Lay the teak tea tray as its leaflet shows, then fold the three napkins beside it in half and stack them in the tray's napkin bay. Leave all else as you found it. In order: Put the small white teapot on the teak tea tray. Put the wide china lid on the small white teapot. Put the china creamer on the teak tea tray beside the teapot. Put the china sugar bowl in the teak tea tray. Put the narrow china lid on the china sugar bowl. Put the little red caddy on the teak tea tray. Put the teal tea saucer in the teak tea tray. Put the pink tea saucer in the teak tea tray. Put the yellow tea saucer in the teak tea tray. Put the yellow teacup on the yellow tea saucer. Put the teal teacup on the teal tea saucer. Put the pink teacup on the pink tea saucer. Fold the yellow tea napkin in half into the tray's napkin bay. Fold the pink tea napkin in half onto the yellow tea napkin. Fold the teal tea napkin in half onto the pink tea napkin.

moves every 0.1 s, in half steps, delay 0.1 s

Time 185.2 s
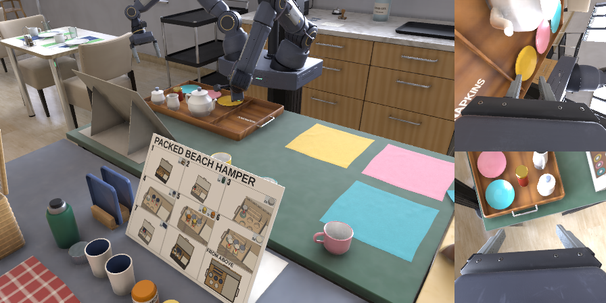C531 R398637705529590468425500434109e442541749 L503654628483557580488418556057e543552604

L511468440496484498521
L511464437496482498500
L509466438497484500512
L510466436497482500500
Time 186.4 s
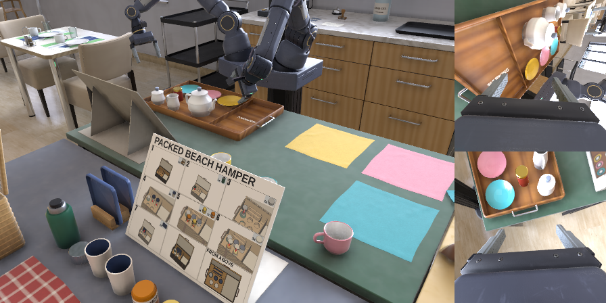C531 R398637705529590468425500434109e443541749 L506640602465562570473421556095e555545604

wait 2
L499500498500500503500
L487500490496498508500
L471502480490494513500
L455502467485488520500
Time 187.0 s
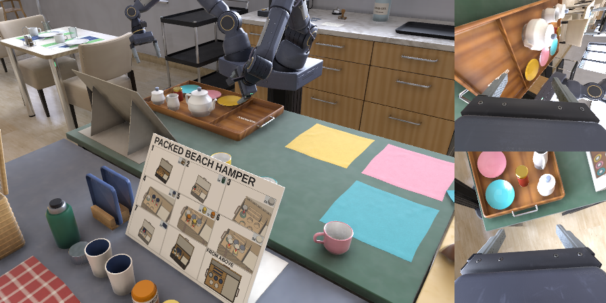C531 R398637705529590468425500434109e443541749 L503640600461562568476422557095e556545604

L441502453479484528500
L430500436474480531500e492510493
L420496421468476534500e488510494
L416492403462472536500e488512494
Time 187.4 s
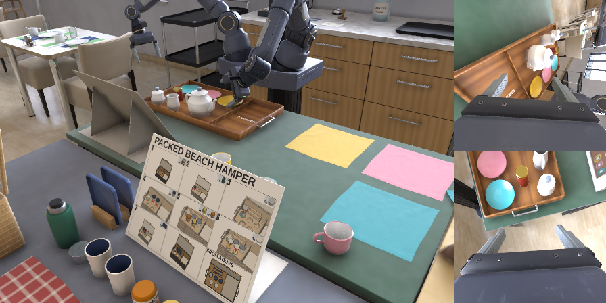C531 R398637705529590468425500434109e442541749 L491640589443562553482427566095e555547602

L418486386455468536500e492512493
L423482370451462535500e489514493
L435478357450456527500e489514493
L452476346450452520500e489516493
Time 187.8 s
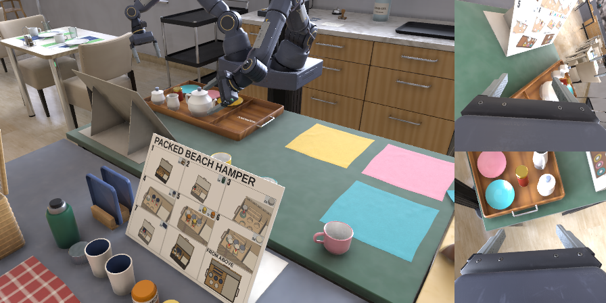C531 R398637705529590468425500434109e442541749 L474638565420557518481446582095e552550601

L473476342449450513500e491518492
L495480344453446505500e491518492
L517488352459444494500e488518492
L537496367469446487500e488518492
